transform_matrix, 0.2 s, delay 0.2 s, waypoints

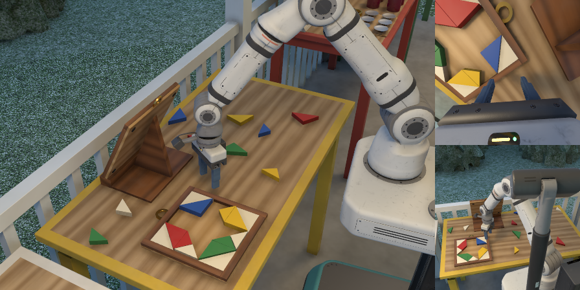R 533 186 80, 0 1 -100, 78 -63 0, 57. Base. Camera 142 1140 960, 29 -75 -60, -94 -35 -1
matrix: 0.631 0.776 0.000 0.533 0.776 -0.631 0.005 0.186 0.004 -0.004 -1.000 0.080; gripper: 0.057
base: 0.000 0.000 0.000

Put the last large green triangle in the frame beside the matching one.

matrix: 0.800 0.600 0.000 0.533 0.600 -0.800 0.002 0.101 0.002 -0.002 -1.000 0.080; gripper: 0.063
